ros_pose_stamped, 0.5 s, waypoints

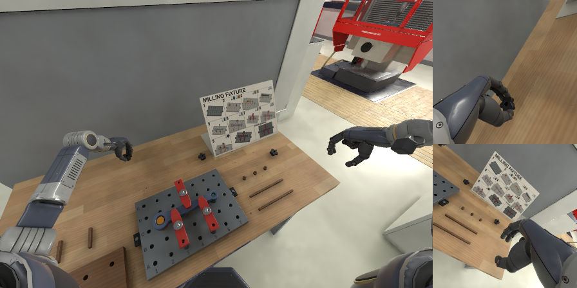R 434 -397 1093, 0 0 -100, 90 44 0, 41, tips 15 19 124, 24 74 125, 7 75 126, -10 40 66, -21 39 60. L 598 423 906, 0 0 -100, -100 6 0, 25, tips 15 -25 124, 24 -64 125, 6 -67 125, -10 -40 59, -21 -40 54. Base. Head 0 46. Camera 115 0 1481, 70 0 -72, 0 -100 0
right_pose: {position: {x: 0.4338, y: -0.3967, z: 1.0929}, orientation: {x: -0.531, y: -0.847, z: -0.001, w: 0.002}}
right_gripper: {position: 0.0405}
right_thumb: {thumb_x: 0.0154, thumb_y: 0.0189, thumb_z: 0.1245}
right_index: {index_x: 0.0242, index_y: 0.0740, index_z: 0.1251}
right_middle: {middle_x: 0.0067, middle_y: 0.0748, middle_z: 0.1258}
right_ring: {ring_x: -0.0097, ring_y: 0.0401, ring_z: 0.0659}
right_little: {little_x: -0.0210, little_y: 0.0386, little_z: 0.0599}
left_pose: {position: {x: 0.5977, y: 0.4228, z: 0.9060}, orientation: {x: -0.685, y: 0.728, z: 0.001, w: 0.001}}
left_gripper: {position: 0.0253}
left_thumb: {thumb_x: 0.0154, thumb_y: -0.0252, thumb_z: 0.1242}
left_index: {index_x: 0.0239, index_y: -0.0641, index_z: 0.1250}
left_middle: {middle_x: 0.0062, middle_y: -0.0670, middle_z: 0.1254}
left_ring: {ring_x: -0.0097, ring_y: -0.0402, ring_z: 0.0591}
left_little: {little_x: -0.0212, little_y: -0.0399, little_z: 0.0536}
base: {forward: 0.0000, left: 0.0000, turn_left: 0.000}
head: {pan: -0.003, tilt: 0.798}

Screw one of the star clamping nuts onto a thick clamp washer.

right_pose: {position: {x: 0.4336, y: -0.3970, z: 1.0929}, orientation: {x: -0.531, y: -0.847, z: -0.002, w: 0.002}}
right_gripper: {position: 0.0408}
right_thumb: {thumb_x: 0.0155, thumb_y: 0.0190, thumb_z: 0.1245}
right_index: {index_x: 0.0242, index_y: 0.0741, index_z: 0.1250}
right_middle: {middle_x: 0.0067, middle_y: 0.0749, middle_z: 0.1258}
right_ring: {ring_x: -0.0098, ring_y: 0.0402, ring_z: 0.0655}
right_little: {little_x: -0.0207, little_y: 0.0385, little_z: 0.0598}
left_pose: {position: {x: 0.5335, y: 0.3255, z: 0.9353}, orientation: {x: -0.657, y: 0.754, z: 0.002, w: -0.002}}
left_gripper: {position: 0.0097}
left_thumb: {thumb_x: 0.0160, thumb_y: -0.0423, thumb_z: 0.1192}
left_index: {index_x: 0.0229, index_y: -0.0560, index_z: 0.1230}
left_middle: {middle_x: 0.0062, middle_y: -0.0580, middle_z: 0.1224}
left_ring: {ring_x: -0.0106, ring_y: -0.0419, ring_z: 0.0565}
left_little: {little_x: -0.0215, little_y: -0.0416, little_z: 0.0513}
base: {forward: 0.0001, left: 0.0001, turn_left: 0.000}
